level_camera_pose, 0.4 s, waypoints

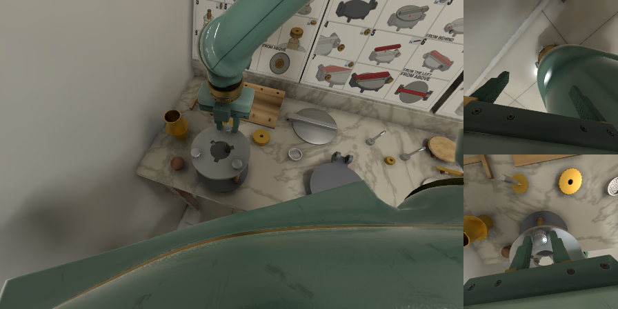R -11 382 269, 1 100 -1, 97 -1 -25, 33. L -240 883 -73, 0 100 0, 97 0 26, 110. Base. Head -15 64. Camera 1351, 0 90 44, 100 0 0
R497596317501600499597499475033 L440721232500600500597500526110 B500500500 E500500

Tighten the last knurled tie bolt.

R497595317501600499597499475023
